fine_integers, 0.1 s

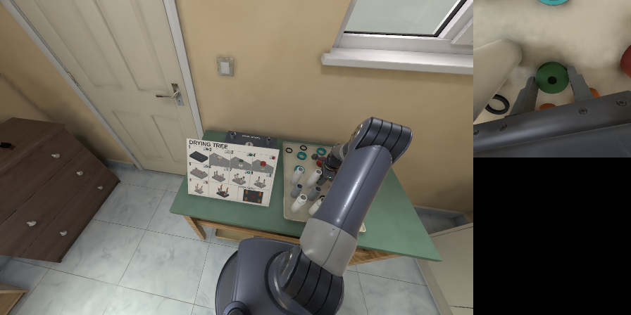R 547 -212 20, 0 0 -100, 99 -17 0, 47. Base. Head 10 51. Camera 17 165 769, 63 11 -77, 17 -99 0
54683,-21197,1950,-23967,-20286,-17,4695,0,0,0,1687,8825

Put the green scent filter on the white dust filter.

54656,-21227,2423,-23970,-20288,-29,3681,-1,9,0,1679,8823
